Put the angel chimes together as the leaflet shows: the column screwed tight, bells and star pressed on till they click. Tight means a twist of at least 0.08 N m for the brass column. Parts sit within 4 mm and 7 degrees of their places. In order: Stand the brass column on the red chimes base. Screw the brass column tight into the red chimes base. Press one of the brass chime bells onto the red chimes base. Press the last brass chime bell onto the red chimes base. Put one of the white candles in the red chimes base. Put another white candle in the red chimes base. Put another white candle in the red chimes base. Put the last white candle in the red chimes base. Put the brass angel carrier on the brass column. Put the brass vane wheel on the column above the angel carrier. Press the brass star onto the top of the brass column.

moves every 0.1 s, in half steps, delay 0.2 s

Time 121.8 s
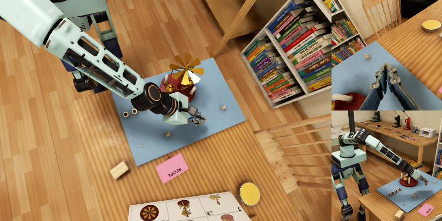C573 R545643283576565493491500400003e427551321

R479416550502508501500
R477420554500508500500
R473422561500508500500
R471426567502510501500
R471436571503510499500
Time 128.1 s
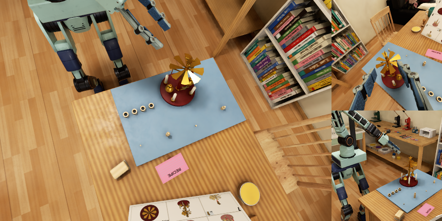C573 R500593334572565477469500405060e383498378

hold
hold
hold
hold
hold
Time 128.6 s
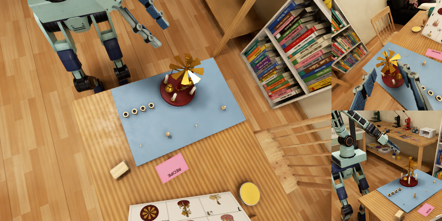C573 R499592334573565477469501405060e381498379

hold
hold
hold
hold
hold
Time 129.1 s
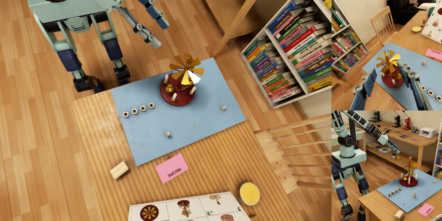C573 R499592334573565477469501405060e381498379

done
